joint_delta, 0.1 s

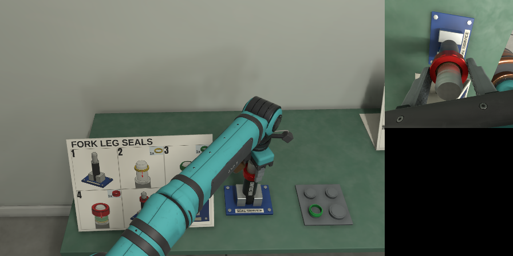R joints -43 4 92 0 83 -148, 530 436 166, 0 0 -100, 19 -98 0, 55. Base. Camera 245 -181 1041, 12 68 -72, 98 -19 -2

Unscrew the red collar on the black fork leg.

R500501500500499425511 B500500500
